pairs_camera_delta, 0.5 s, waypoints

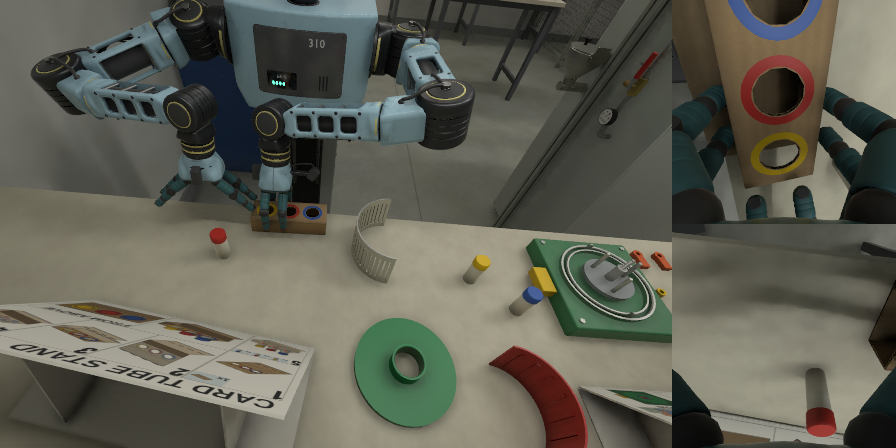R -284 -44 695, -14 72 68, 99 5 15, 112, tips 18 -95 113, 19 95 113, -19 94 113, -19 -94 113. L -136 -19 718, -9 82 56, 1 56 -83, 63, tips 18 31 129, 19 -48 131, -19 -49 131, -19 36 131. Base. Camera 574, 8 -65 -75

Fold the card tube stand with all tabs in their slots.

R: position x=+8 y=+14 z=+16 rotation rx=-0.4 ry=+0.0 rz=+0.0 thumb thumb_x=-1 thumb_y=+1 thumb_z=+1 index index_x=+0 index_y=+0 index_z=+0 middle middle_x=+0 middle_y=+0 middle_z=+0 ring ring_x=+0 ring_y=+1 ring_z=+0 | L: position x=+0 y=+0 z=+0 grip=-15 thumb thumb_x=+0 thumb_y=-5 thumb_z=+0 index index_x=+0 index_y=+6 index_z=+0 middle middle_x=+0 middle_y=+2 middle_z=+0 ring ring_x=+0 ring_y=+0 ring_z=+0 | base forward=+0 left=+0 turn_left=+0.0
